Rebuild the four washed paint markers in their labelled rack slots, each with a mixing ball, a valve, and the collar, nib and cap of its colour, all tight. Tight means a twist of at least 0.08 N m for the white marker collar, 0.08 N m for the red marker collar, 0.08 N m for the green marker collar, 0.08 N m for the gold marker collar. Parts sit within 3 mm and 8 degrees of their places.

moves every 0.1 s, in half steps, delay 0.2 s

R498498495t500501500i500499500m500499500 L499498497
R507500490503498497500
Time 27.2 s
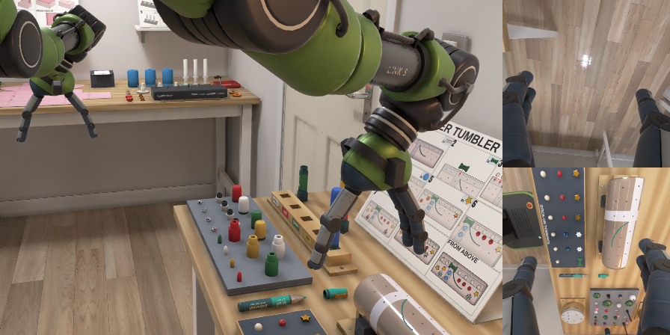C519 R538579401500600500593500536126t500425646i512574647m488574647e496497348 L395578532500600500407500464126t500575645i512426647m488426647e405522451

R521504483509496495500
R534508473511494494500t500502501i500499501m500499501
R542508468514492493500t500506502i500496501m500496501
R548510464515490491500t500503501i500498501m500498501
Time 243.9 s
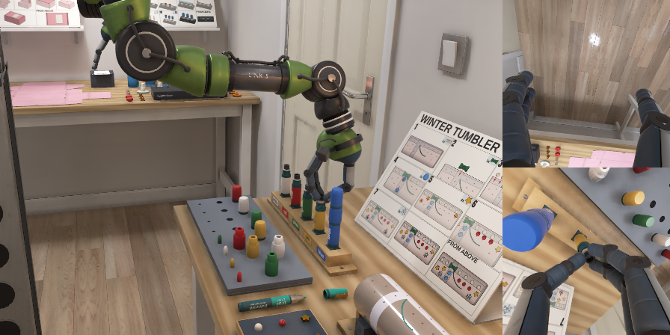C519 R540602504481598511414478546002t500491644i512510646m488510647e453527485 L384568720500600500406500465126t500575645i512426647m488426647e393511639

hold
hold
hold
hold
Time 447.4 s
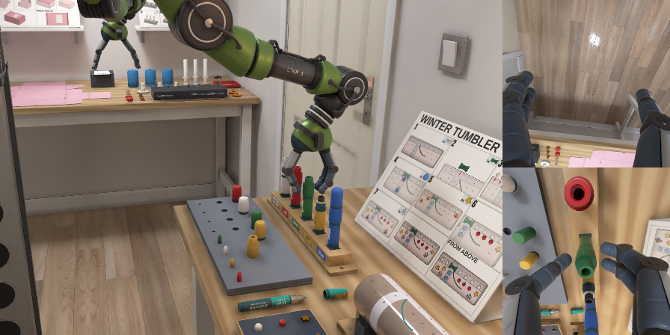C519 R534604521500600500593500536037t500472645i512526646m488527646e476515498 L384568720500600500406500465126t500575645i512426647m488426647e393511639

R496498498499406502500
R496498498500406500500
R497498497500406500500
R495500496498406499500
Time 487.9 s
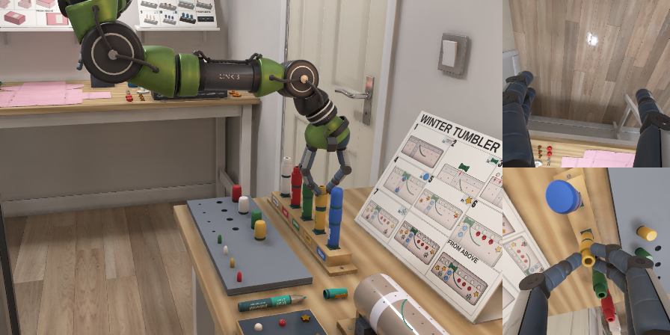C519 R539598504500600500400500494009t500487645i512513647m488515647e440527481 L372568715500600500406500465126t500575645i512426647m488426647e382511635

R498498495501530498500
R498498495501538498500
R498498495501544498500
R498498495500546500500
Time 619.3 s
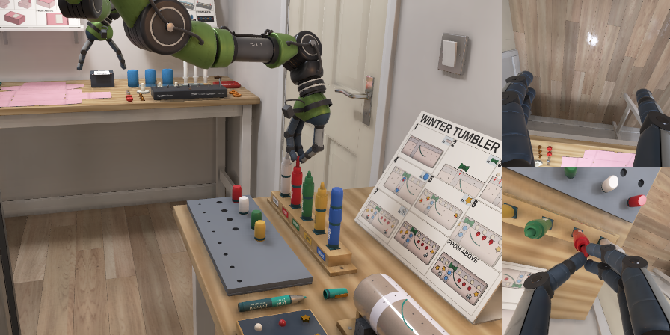C519 R531592539484598510434482573000t500492645i512509647m488504645e456517500 L372568715500600500406500465126t500575645i512426647m488426647e382511635

hold
hold
hold
hold
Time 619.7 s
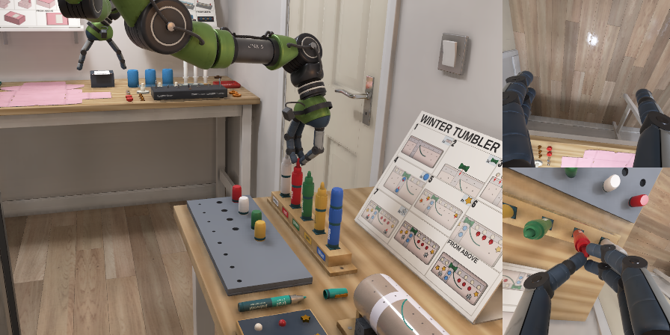C519 R531593539484598510434482573000t500492645i512509647m488504645e457517500 L372568715500600500406500465126t500575645i512426647m488426647e382511635

hold
R497498497
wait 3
R498500499t500504499i500491496m500498499
R498502499t500510496i500487494m500494497
R498504499t500516492i500483491m500490495
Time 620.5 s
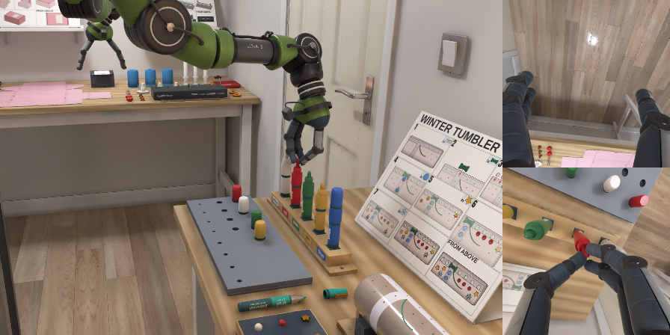C519 R531593539484598510434482573000t500492645i512509647m488504645e456517500 L372568715500600500406500465126t500575645i512426647m488426647e382511635

R499506497i500483491
R499506497i500482491m500492496
R499506497
R499506497t500514493
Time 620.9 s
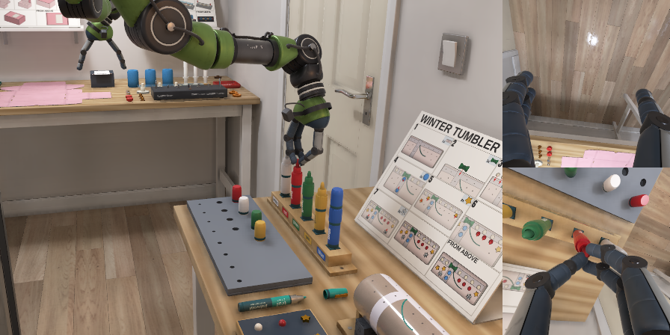C519 R531594539484598510434482573000t500494644i512508646m488501644e457517500 L372568715500600500406500465126t500575645i512426647m488426647e382511635

hold
R498506499
R496510498
R496512498
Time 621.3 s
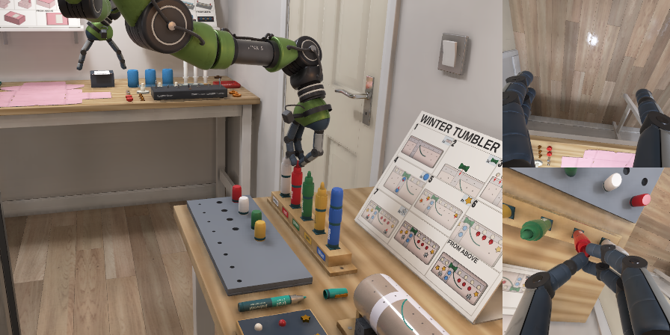C519 R531595539484598510434482573000t500494644i512508646m488500644e457517501 L372568715500600500406500465126t500575645i512426647m488426647e382511635

hold
R497512497
Rt500512494i500480490
hold
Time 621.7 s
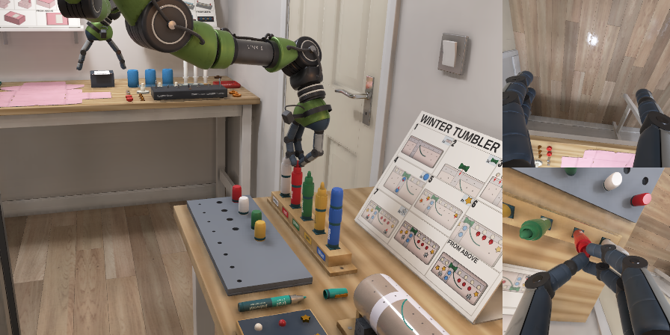C519 R531595539484598510434482573000t500495643i512509647m488500644e457517501 L372568715500600500406500465126t500575645i512426647m488426647e382511635

R494512498
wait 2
R494508498t500511495
R495506496
R495502496
R495498496
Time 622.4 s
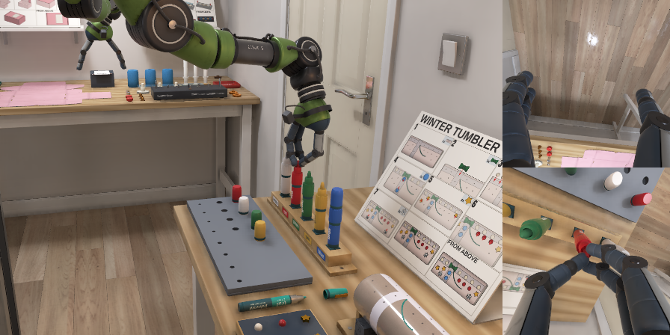C519 R531595539484598510434482573000t500495643i512509647m488500644e458516501 L372568715500600500406500465126t500575645i512426647m488426647e382511635

R497496497
R496494498
hold
hold
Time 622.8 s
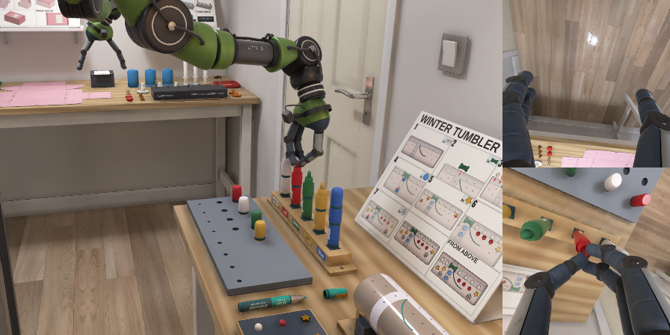C519 R531595539484598510434482573000t500494644i512508646m488500643e457517501 L372568715500600500406500465126t500575645i512426647m488426647e382511635

R499496497
hold
hold
hold
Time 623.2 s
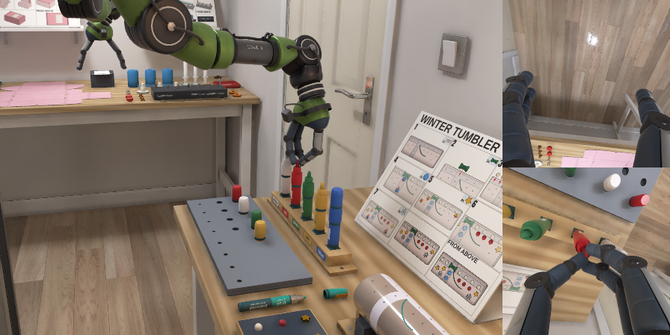C519 R531594539484598510434482573000t500494644i512508646m488500643e457517501 L372568715500600500406500465126t500575645i512426647m488426647e382511635

Rt500507497i500490495m500496498
Rt500499500i500499500m500499500
Rt500499500i500501500m500502500
Rt500498500i500503500m500503500
